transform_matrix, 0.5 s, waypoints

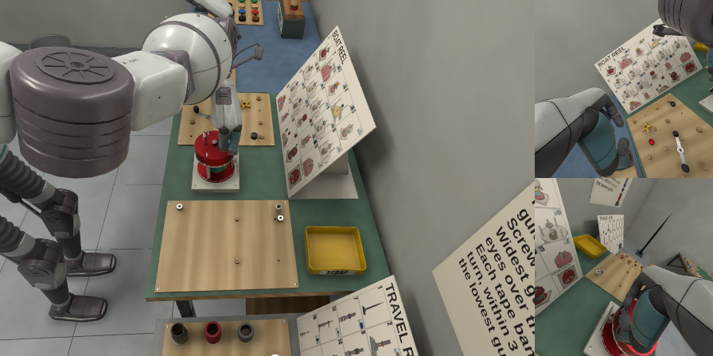R 642 -7 106, 0 1 -100, 6 -100 -1, 3, tips 24 40 133, 27 74 134, 9 54 87. L 606 304 188, 0 0 -100, -100 0 0, 13, tips 24 -35 134, 26 -81 135, 9 -54 93. Base. Camera 643 -603 728, 11 62 -78, 99 -7 8
right matrix: 0.998 0.056 0.004 0.642 0.056 -0.998 0.005 -0.007 0.005 -0.005 -1.000 0.106; gripper: 0.003; thumb: 0.024 0.040 0.133; index: 0.027 0.074 0.134; middle: 0.009 0.054 0.087
left matrix: -0.004 -1.000 -0.002 0.606 -1.000 0.004 -0.005 0.304 0.005 0.002 -1.000 0.188; gripper: 0.013; thumb: 0.024 -0.035 0.134; index: 0.026 -0.081 0.135; middle: 0.009 -0.054 0.093
base: 0.000 0.000 0.000

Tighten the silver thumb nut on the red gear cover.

right matrix: 0.996 0.092 0.003 0.642 0.092 -0.996 0.005 -0.007 0.004 -0.005 -1.000 0.106; gripper: 0.007; thumb: 0.024 0.039 0.133; index: 0.026 0.078 0.134; middle: 0.009 0.054 0.086
left matrix: -0.013 -1.000 -0.002 0.606 -1.000 0.013 -0.007 0.304 0.007 0.002 -1.000 0.188; thumb: 0.024 -0.034 0.133; index: 0.026 -0.082 0.135; middle: 0.009 -0.054 0.092
